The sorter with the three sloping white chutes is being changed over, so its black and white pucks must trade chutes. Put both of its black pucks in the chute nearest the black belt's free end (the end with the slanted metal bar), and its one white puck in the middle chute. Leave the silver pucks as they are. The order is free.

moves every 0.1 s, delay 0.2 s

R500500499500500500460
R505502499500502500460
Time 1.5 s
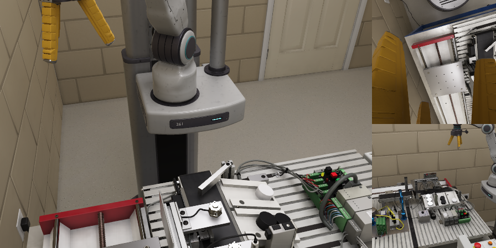C536 R447570406500600500597500524101e476527463

R512505499500506500460
R522509498500512500500
R532513496500517500460
R542518495500522500465
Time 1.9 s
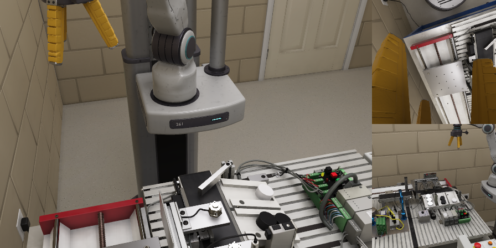C536 R452572405500600500599500515089e479526464

R550522494500526500500
R556525494500529500500
R558527494499531500500
R559529494499532500500
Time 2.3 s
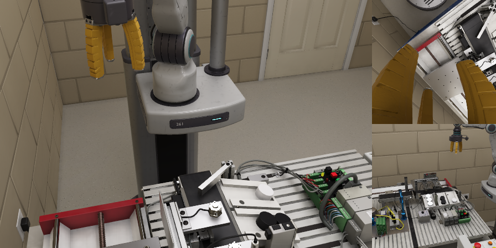C536 R470580403500600500599500483060e484524467

R558530493500532500500
R558531492500532500500
R557532492499532500500
R556533493499532500500
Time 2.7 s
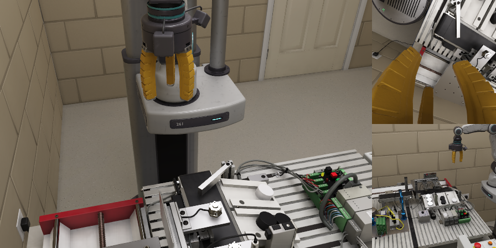C536 R495593400500600500581500441055e491524467

R555534493499533499500
R554536493499533499500
R553539494499532499500
R551540494500531499500
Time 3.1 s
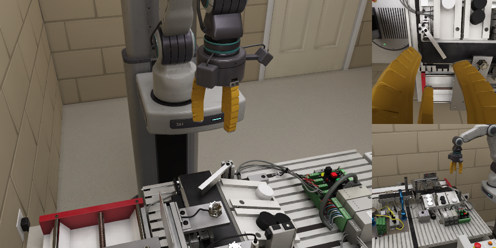C536 R521609397500600499539499408055e502528458

R547540495500529499500
R541538495499527499500
R534534495499524499500
R527529495499519499500
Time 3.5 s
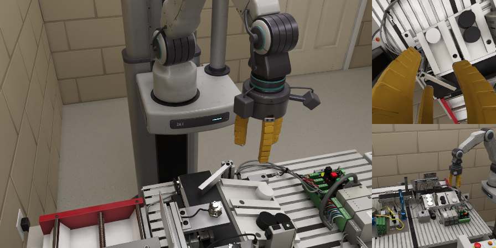C536 R539624396500600500501500400055e511533451

R520525496499515499500
R514519497499512499500
R509513498500508499500
R504507499500504500500
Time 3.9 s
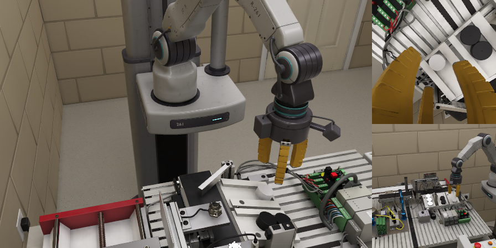C536 R550636394501600499474499403055e519541444

hold
hold
R499499500
hold
hold
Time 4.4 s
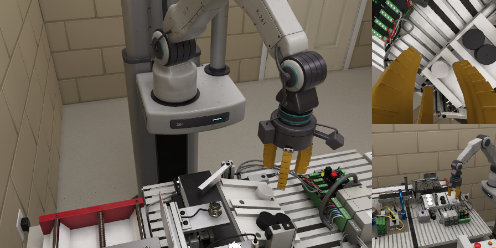C536 R552638394501600499469499405055e522543443

hold
R498499499
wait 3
R496508502
R492517504
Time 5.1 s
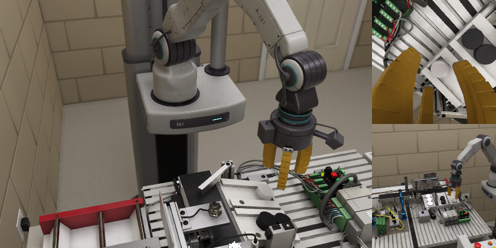C536 R552638393501600499469499405055e521543443

R490524505
R491525505
R494522503
R496517502
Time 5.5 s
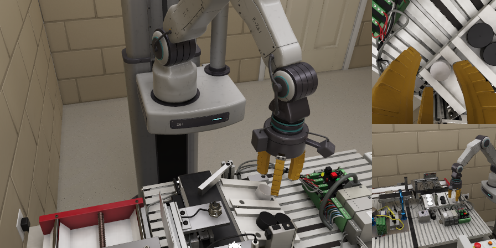C536 R549647395501600499469499405055e522545441

R498512501
R499508500
R499504500
hold
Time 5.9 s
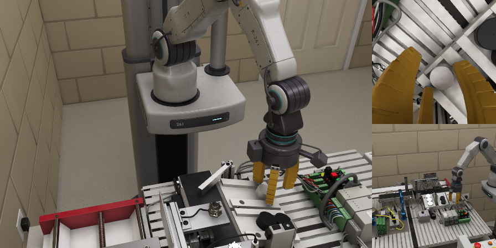C536 R548652396501600499469499405055e523547439

hold
R499502499499500500482
hold
hold
hold
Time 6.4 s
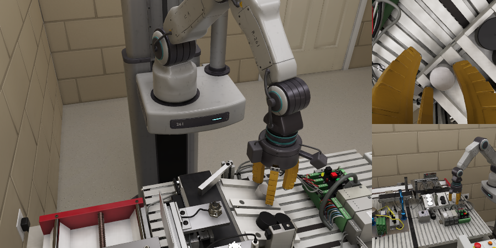C536 R548653396501600499469499405055e523547439

R501503498
hold
hold
hold
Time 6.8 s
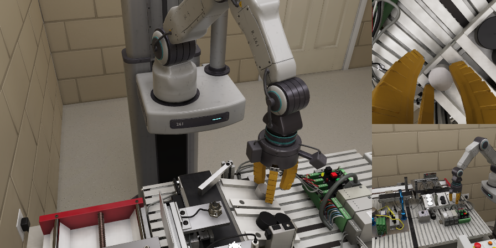C536 R548653396501600499469499405044e523547439

R502497500500500500493
R504491500500500500504
R505484500
R505482499
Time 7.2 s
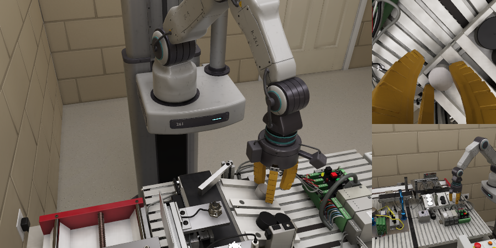C536 R548652396501600499469499405043e523547439

R504485496
R503490493500500500504
R501495495
R499498498
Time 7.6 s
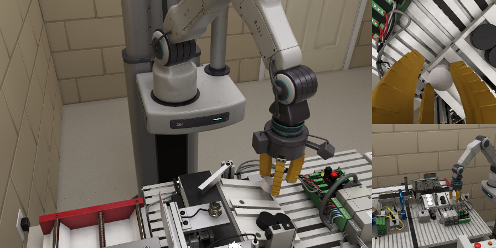C536 R551646395501600499469499405043e522545441

hold
hold
hold
hold
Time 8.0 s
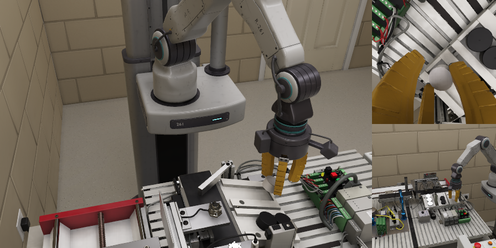C536 R551644394501600499469499405043e522545441

R494497491
R487493480
R479490469
R475488462
R475489462
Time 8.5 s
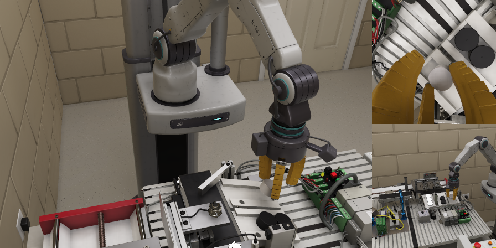C536 R548643388501600499469499405043e521546439

R478491466
R484497475
R489504484
R493510492
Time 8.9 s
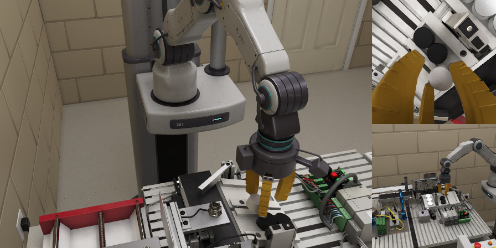C536 R538638373500600499469499405043e516550432

R496513496
R498513498
R499512499
R499509500
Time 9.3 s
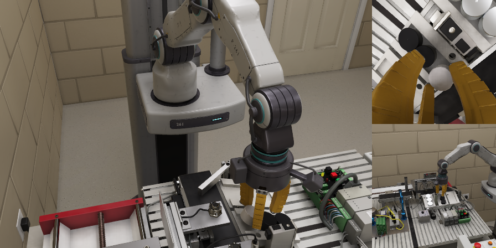C536 R536643370500600499469499405043e515554428

R499505501500500500514
R499502501500500500512
hold
hold
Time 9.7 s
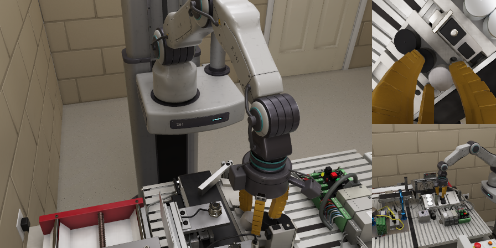C536 R536646370500600499469499405044e515556427

hold
hold
R499493500
R499486501
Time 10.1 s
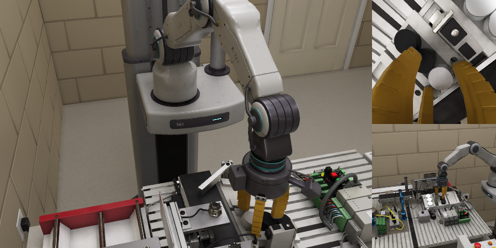C536 R536646370500600499469499405054e515556427

R502482504
R507485509
R518495513499500499500
R529503513
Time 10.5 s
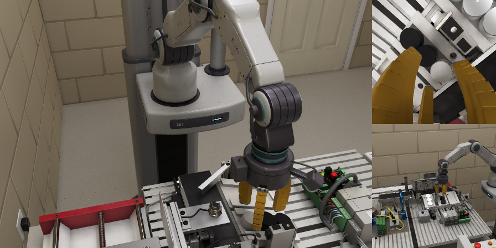C536 R537641371501600499469499405055e515554428

R534509510499500499500
R533509505
R525508500
R516506497499501499500
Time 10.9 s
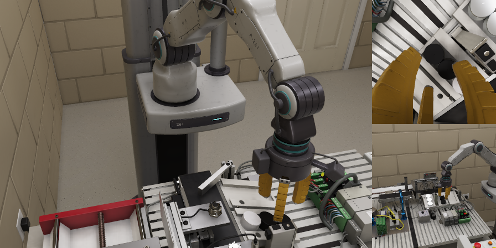C536 R549642376502600497469497405055e520553432

R507503497
hold
hold
R499500500
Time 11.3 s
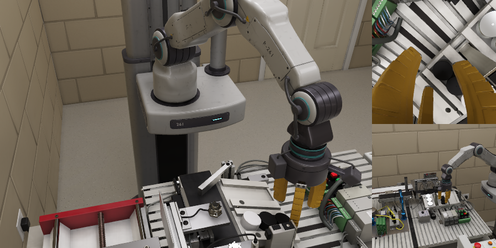C536 R555644375502600496468497405055e525557431

R499501500
R497507499
R495513499
R495515499
R496514500
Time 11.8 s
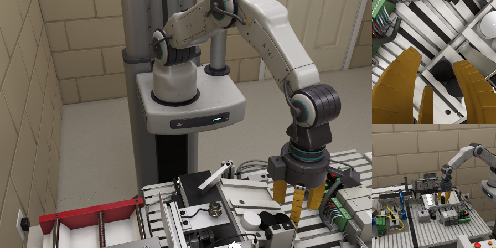C536 R555647374502600496468497405055e525557430

R498512500
R499509500
hold
R499502500500500500482
